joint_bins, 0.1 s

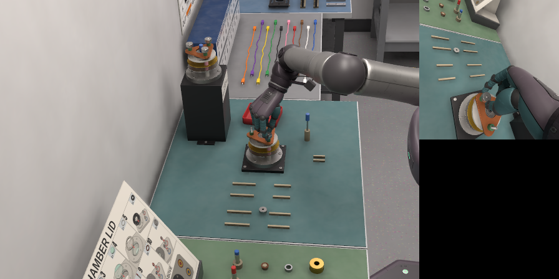R joints -31 66 -71 100 102 87 -121, 552 -24 126, 0 0 -100, 62 79 0, 1, tips 5 35 124, 24 58 126, 7 44 69, -10 42 61, -22 41 55. Torso joints 753. Base. Camera 308 1378 1180, 23 -77 -60, -97 -23 -8

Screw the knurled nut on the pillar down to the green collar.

128 128 128 128 128 128 128 0 126 128 128 128 129 129 128 128 128 128 128 128 128 128 128 128 128 128 128
